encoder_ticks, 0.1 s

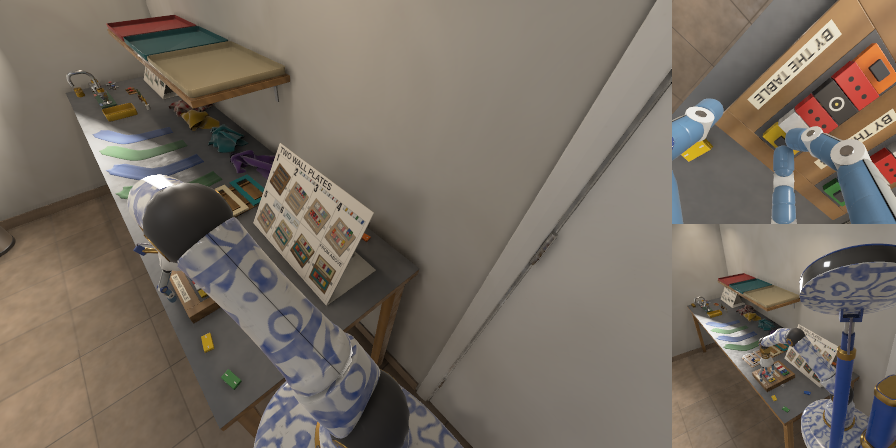R joints -19 44 -11 83 10 54 77, 592 109 86, 1 1 -100, 31 -95 0, 40, tips 0 -64 147, 9 5 147, -9 5 147. Torso joints 476. Base. Head -39 45. Camera 3 100 743, 55 -44 -70, -63 -78 0
1833,2543,1918,2989,2161,2663,2919,40,0,-64,147,9,5,147,-9,5,147,476,0,0,2048,1607,2558

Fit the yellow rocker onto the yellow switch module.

1835,2523,1941,3024,2141,2653,2844,40,0,-63,147,9,5,147,-9,5,147,476,0,0,2048,1607,2558
